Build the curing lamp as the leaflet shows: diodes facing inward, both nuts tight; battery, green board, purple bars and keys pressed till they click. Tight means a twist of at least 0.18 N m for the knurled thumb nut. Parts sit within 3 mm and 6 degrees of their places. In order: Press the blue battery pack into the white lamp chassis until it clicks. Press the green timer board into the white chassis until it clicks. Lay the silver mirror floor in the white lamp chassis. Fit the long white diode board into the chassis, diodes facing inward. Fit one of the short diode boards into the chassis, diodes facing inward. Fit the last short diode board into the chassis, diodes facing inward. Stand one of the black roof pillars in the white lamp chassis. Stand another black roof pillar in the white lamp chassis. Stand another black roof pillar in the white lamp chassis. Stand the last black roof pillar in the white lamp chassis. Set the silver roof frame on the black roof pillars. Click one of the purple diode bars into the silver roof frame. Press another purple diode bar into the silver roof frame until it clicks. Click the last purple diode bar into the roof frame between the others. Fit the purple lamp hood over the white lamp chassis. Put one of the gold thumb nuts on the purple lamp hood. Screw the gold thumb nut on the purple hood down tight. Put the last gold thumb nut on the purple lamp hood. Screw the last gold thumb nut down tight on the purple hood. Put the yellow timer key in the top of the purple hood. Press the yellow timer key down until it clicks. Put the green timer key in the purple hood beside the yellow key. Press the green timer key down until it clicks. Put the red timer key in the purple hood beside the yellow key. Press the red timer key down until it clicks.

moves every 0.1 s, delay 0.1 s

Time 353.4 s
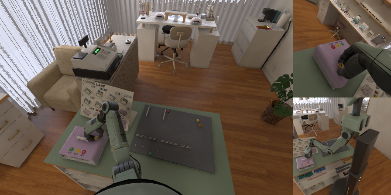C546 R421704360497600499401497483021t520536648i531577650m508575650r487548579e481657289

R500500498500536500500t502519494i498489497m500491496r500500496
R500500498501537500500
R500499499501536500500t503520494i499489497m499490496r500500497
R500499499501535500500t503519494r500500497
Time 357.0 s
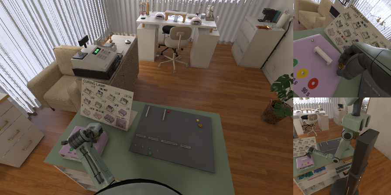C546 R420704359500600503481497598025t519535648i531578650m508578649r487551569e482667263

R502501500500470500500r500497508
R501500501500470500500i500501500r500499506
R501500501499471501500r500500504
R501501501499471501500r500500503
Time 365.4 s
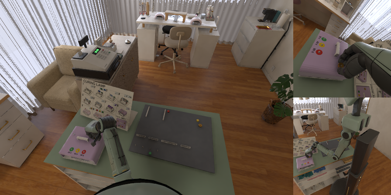C546 R421704360498600501421498562016t519540648i531575649m508575649r487549573e486666267

R499499499501531500500t502512496m500493497r500501497
R499500500501530500500r500501497
R499500500501529500500r500501497
R499500500500530500500t501513496
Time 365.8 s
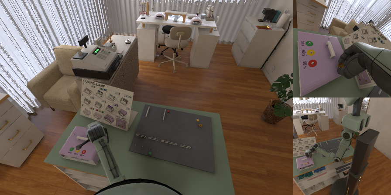C546 R421704359498600502457497590017t519539648i530576649m508575649r487550569e485667263

R499500500500531499500t501515496i499493498m500492497r500501499
R499499500501532499500i499492498m500491497
R499499500501533499500
R499500500500534500500
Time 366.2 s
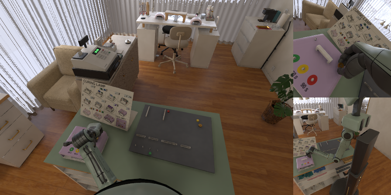C546 R420704359500600503504497600017t519540648i531576650m508575650r487551568e478666265

R499500501500537500500t501513496i499494498m500492497
R499500501500539499500t502511497i499495498m500494497
R499500501499540499500t501509498i499496499
R499500501499540499500m500495498
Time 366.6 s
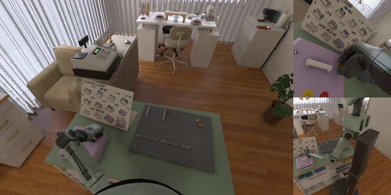C546 R420704359501600503557497582017t519539648i531575649m508575650r487551568e465660274

R499500501500528499500
R500500500500511499500t502509497
Rt503508498i499497499
R501500500499500500500t503507498
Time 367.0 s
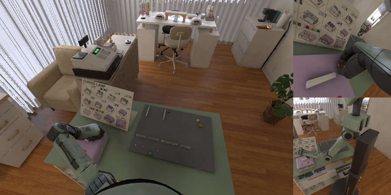C546 R420704359503600503581496559018t518539648i531575650m508576650r487551568e459655278

Rt502508498
hold
R500500500500499500500t501504499i500499499m500498499
R500500500500496500500t499500500i500501500m500501500
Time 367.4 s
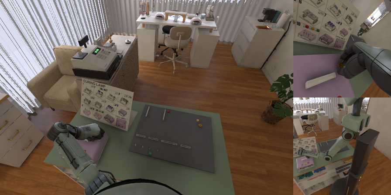C546 R420704359503600502581497559018t519538648i530575650m508575650r487551568e459655279

R500500500500489500500t500499500
R500500499500480500500i500501500m500501500
R501500499500471500500t500499500i500501500m500501500
R501500499500464500500t500498500i500502500m500502500
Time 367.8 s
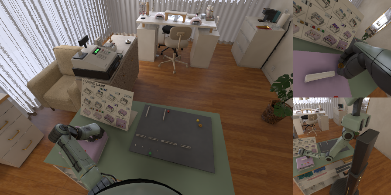C546 R420704359502600502565497576021t519537648i531577650m508577650r487551568e466660273

R502500499501462500500m500502500
R502500500501463501500
R501500500500464501500t500498500r500499503
R501500500500466501500r500498505
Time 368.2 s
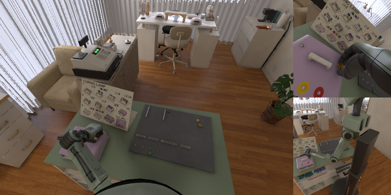C546 R420704359501600503514497599025t519535648i530579650m508579650r487551568e478665265

R501501500500468501500r500497507
R501501500500469501500r500498507
R501500501500471501500r500499506
R502500501500471501500
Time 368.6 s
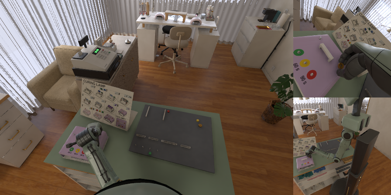C546 R420704359500600503466497594026t519534648i530579650m508579650r487548576e484667263

R501500501500470501500
R501500501500470501500r500500501
R501500501500470501500r500500501
R501501501499469500500
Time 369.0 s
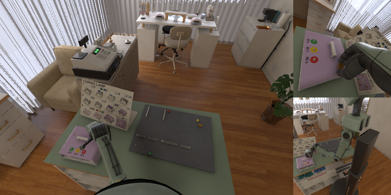C546 R421704359498600503428497569026t519534648i530579650m508579650r487548579e486666267

R500500501499468500500r500500501
R500500501499466501500
R500500501499464500500
R500499502499463500500
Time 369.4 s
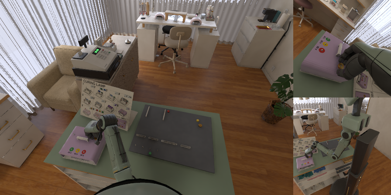C546 R421704360497600502403497525026t519534648i530579650m508579650r487548580e484662279

R500499502499461500500
R500500501499463500500
R500499500499477500500
hold
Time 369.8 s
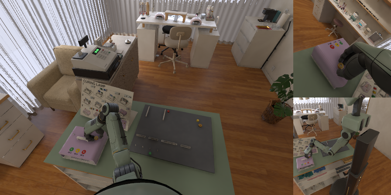C546 R421704360497600500404497472026t519534648i530579650m508579650r487548580e480654294

hold
hold
R500500499499502499500t500503500i500498500m500497500
R500501499499505499500t500504500i500496500m500496500
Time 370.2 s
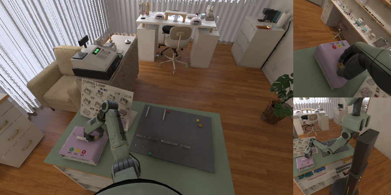C546 R421704360497600500405497470026t519534648i530579650m508578650r487548580e479654294

R500501499500514500500
R500500499500523500500t501502500i500499500m500499500
R501500498500531500500t502511497i499497499m500495498r500500498
R501500498500536500500t503519494i499493498m500491496r500500496
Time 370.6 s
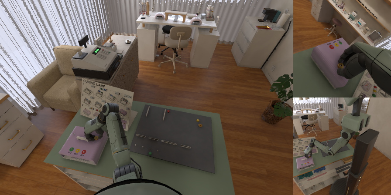C546 R421704360497600500400497496020t519537649i531576650m508576650r487548580e483660285

R500500498500537500500i499492497
R499500499501536500500t502517495i499490497m499489496r500500496
R499500498501534500500t502516495i499491497m499490496r500500497
R499499498501532500500i499492498m500491497r500500497
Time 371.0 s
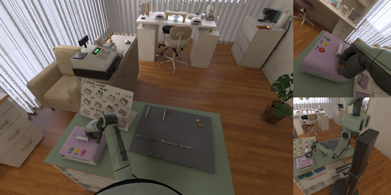C546 R421704360498600501413497549017t519539648i531575649m508574649r487548575e485665270

R499500499501531500500t502515496i499493498m500492497r500501497
R499500499501530500500t502513496r500501497
R499500499500530500500i498494498m500493497r500501497
R499500499500530500500t502511497r500501497
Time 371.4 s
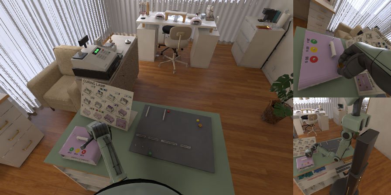C546 R421704359498600502445497583017t519539648i531575649m508574650r487549571e485667263

R499500499501530499500m500494497
R499500499500530499500t502510497i499494498r500501498
R498500500500532499500r500502498
R498500500500534499500t502511497
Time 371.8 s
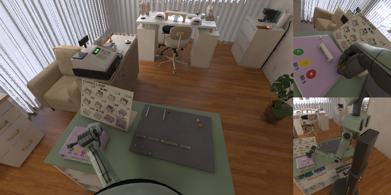C546 R420704359499600503488497599017t519539648i531576649m508574649r487550568e481666263

R499500500500534499500t502513496m500493497
R499500500500536499500t503514496i499493498m500492497
R498500500500539499500t503515496
R498500501500541499500
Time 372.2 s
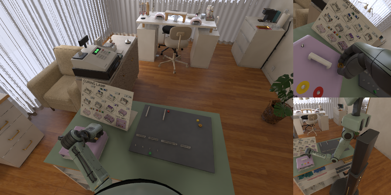C546 R420704359501600503541497591017t519539648i531575649m508574649r487552567e470662270

R498500501500541499500
R499499501500536499500
R499499501499521499500t503513496
R500499501499507499500
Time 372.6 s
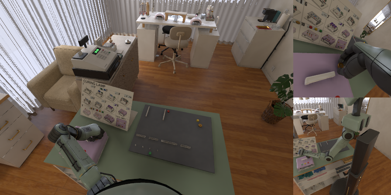C546 R420704359502600503582497557017t519539648i531575649m508575650r487552567e459655279

R500499500t503512497i499494499
Rt503512497m500493498
Rt502508498i499496499m500496498
R500500500500498500500t500502499i500499499m500499499
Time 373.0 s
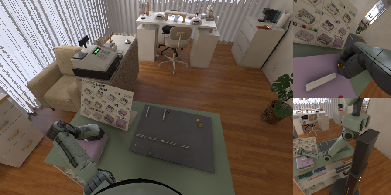C546 R420704359503600502584497555017t519539648i531575650m508574650r487552567e458654280

R500500500500493500500t499500500i500500499m500500499
R500500500500484500500t499499500i500501500m500501500
R500500500500474500500t499499500
R501500499500466500500t500499500i500501500m500501500
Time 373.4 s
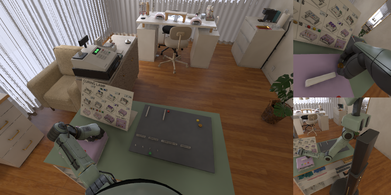C546 R420704360502600502573497569020t519537648i531576649m508576650r487552567e463658275

R501500499500462500500t500498500i500502500m500501500
R501500499500462500500
R502500500501463501500i500501500
R502501500501465501500i500499500
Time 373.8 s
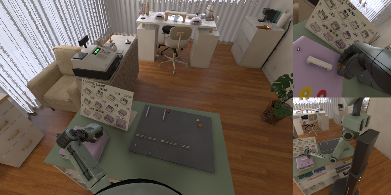C546 R420704359502600502524497597024t519535648i531578649m508577650r487552567e476665266

R501501500500467501500i500498500r500500501
R501500500500468501500t500499500i500499500m500501500r500498504
R501500500500469501500
R501501500500470501500
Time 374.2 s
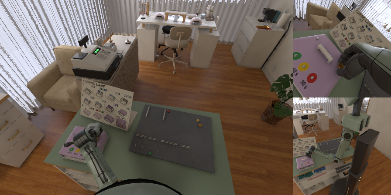C546 R420704359500600503474497596024t519535648i531577649m508578650r487551569e484667263

R501500501500470501500r500500502
R501500501499470501500r500500502
R501500501499470500500r500499503
R501501501500469500500i500501500r500499505
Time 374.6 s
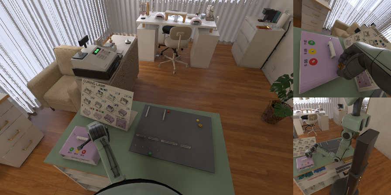C546 R421704360498600503433497574025t519534648i531577649m508578650r487550572e486666266

R501501501499468501500t501499500m500501500r500499505
R501500501499467501500r500499505
R501500501499465500500
R500500501499463500500
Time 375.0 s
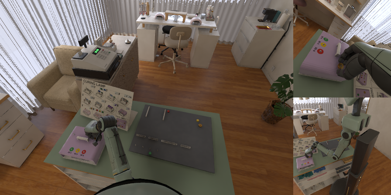C546 R421704360497600502406497533026t519534648i531578649m508579650r487548578e484663277

R500500502499461500500r500500501
R500500502499460499500
R500499501498468500500
R500499500498485500500
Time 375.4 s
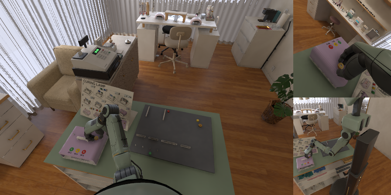C546 R421704360497600501403497476026t520534648i531578649m508579650r487548580e480655293

hold
hold
R501500498500502500500m500499500
R500500499500505500500t500504500i499496500m501495500
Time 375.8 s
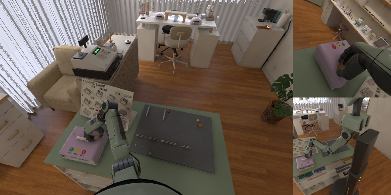C546 R421704360497600499405497469026t520534648i531578649m508579650r487548580e479654294

R500500499500513499500
R500500499500521499500m500495500
R501500498500530500500t500503500i500502500m499500500
R501500499500537500500t501505498i500498499m499496498
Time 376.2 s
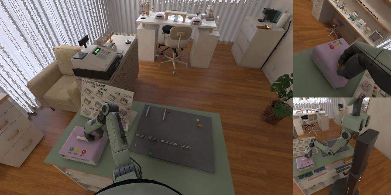C546 R421704360497600500400497494020t519536648i531575650m508575650r487548580e483659285

R500500499500538500500t502520494i499490497m499489495r500501497
R499500499501537500500t504531488i498482495m499482492r500500496
R499500499501535500500t504535485i497482494m499481491
R500500499501532500500i497483494r500500497
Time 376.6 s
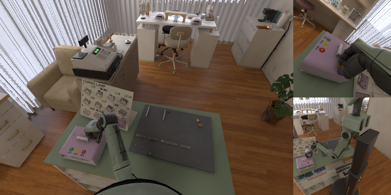C546 R421704360498600501413498549015t519539648i531574649m507573649r487549577e485665270

R499500499501531500500t505532487m500484493r500500497
R499500499501530500500t504529489i497484494m501486494r500500497
R499500499501530500500t504526491i497486495m501487495r500501497
R499500499500530500500t503523492i497488496m501489495r500501497
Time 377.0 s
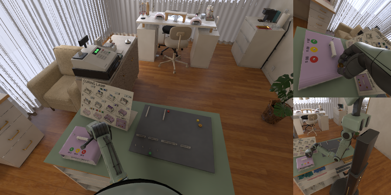C546 R421704359498600502444497583015t519540648i531574649m507572649r487549573e485667263

R498500499500530499500t503520494i498489497m500490496r500501497
R498500499500531499500t503518494i498490497m500491496r500501497
R498500499500532499500t503516495i498491497m500492497r500501497
R498500500500532499500t503515495r500501498
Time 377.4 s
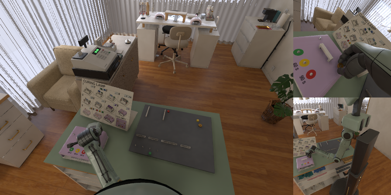C546 R420704359499600503488497599015t519539648i532574650m508573650r487550569e481666263

R498500500500534499500t502514496r500501498
R498500500500536499500t502515495
R498500500500538499500t502517495i498490497
R498500501500541500500
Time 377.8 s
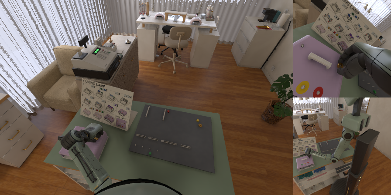C546 R420704359501600503540497592016t519539648i531574650m508573650r487551567e470662270

R498500501499541500500t503518494m500491496
R498500501499540499500
R498500501499530499500
R499499501499514499500
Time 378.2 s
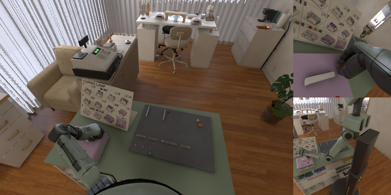C546 R420704360502600503585497553016t519539648i531574650m508573650r487551567e457653281

hold
hold
R499500500499498500500t503514496i498492497m500493497
R499500500500495500500t501505499i499497499m500498499
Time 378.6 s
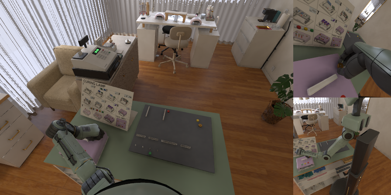C546 R420704360503600502588497547016t519539648i531574650m508573650r487551567e456653282

R500500500500487500500t500499500i500501500m500501500
R500500500500478500500
R500500500500468500500t499499500i500501500m500501500
R500500500500461500500i500501500
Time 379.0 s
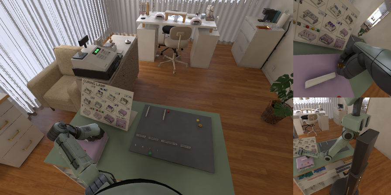C546 R420704360502600502573497568020t519537648i532576650m508575650r487551567e464658275

R501500499500460500500t499497500i500503500m500502500
R502500499500461501500
R501501500500463501500m500502499
R501501500501465501500t500500499
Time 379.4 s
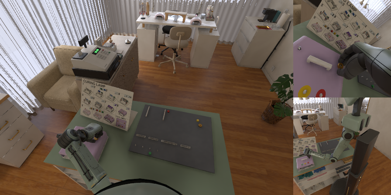C546 R420704359501600502521498598025t519534648i532578650m508577650r487551567e477665266

R501500500501467501500t501500500m500502500r500498505
R502500500500469500500r500497507
R502501500500470500500i499500500r500498509
R501501500500470501500t500499501r500499507
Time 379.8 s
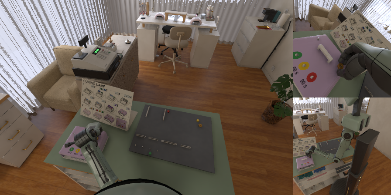C546 R420704360500600503471497596026t519534648i532579650m508579650r487549572e484667263

R501501500499470501500r500500505
R501501501499471501500r500500503
R501500501499471501500r500500502
R501500501499470500500
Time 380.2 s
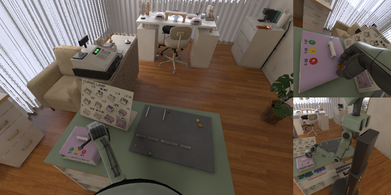C546 R421704360498600503432497573027t519533649i531579650m508579650r487548579e486666266

R501501501499468500500
R501501501499467500500
R501501501499465500500
R500500501499463500500
